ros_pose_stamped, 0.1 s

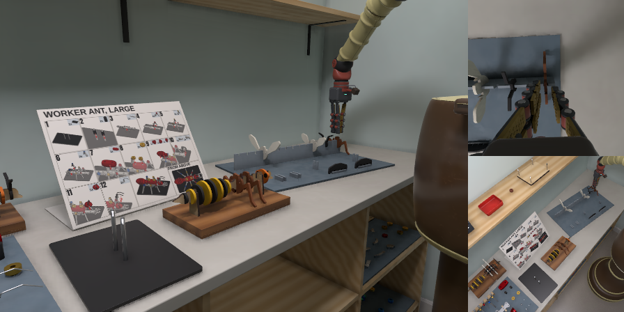R 772 -128 119, 0 0 -100, 17 -99 0, 20. Base. Camera -431 849 338, 90 -36 -23, -37 -93 0
pose: {position: {x: 0.7721, y: -0.1275, z: 0.1188}, orientation: {x: -0.996, y: -0.085, z: 0.001, w: 0.002}}
gripper: {position: 0.0200}
base: {forward: 0.0000, left: 0.0000, turn_left: 0.000}

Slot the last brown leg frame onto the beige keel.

pose: {position: {x: 0.7728, y: -0.1272, z: 0.1174}, orientation: {x: -0.996, y: -0.085, z: 0.001, w: 0.002}}
base: {forward: 0.0000, left: 0.0001, turn_left: 0.000}
